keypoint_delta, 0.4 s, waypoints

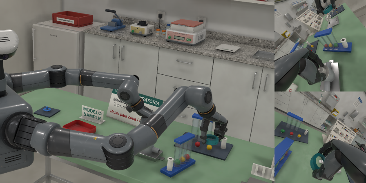R 326 670 1337, 1 100 0, 83 0 56, 50, tips 16 12 124, 26 79 125, 6 78 125, -14 42 57. L 103 766 1515, 0 100 -1, -100 0 -9, 20, tips 17 -28 124, 25 -64 125, 6 -65 125, -13 -41 67. Base. Camera 859, 2 35 94, 100 -7 0

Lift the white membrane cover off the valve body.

R500500500512500508488500492t503530494i499484497m500485496r500499501 L500493500517500502482500499t501486496i499509497m500506497r500500497 B500500500
